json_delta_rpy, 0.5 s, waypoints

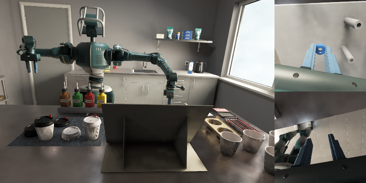R 278 -379 262, 0 0 -100, 1 -100 0, 36. L 403 600 69, 0 0 -100, 97 -25 0, 20. Base. Camera 1457 290 467, -96 7 -27, 6 100 5

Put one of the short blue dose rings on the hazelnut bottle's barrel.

{"right": {"position": {"x": 0.0, "y": -0.1, "z": 0.0}}, "left": {"position": {"x": -9.0, "y": -167.8, "z": 80.3}, "rotation": {"roll": -0.2, "pitch": -0.1, "yaw": -18.0}, "grip": 0.00}, "base": {"forward": 0.0, "left": 0.2, "turn_left": 0.0}}
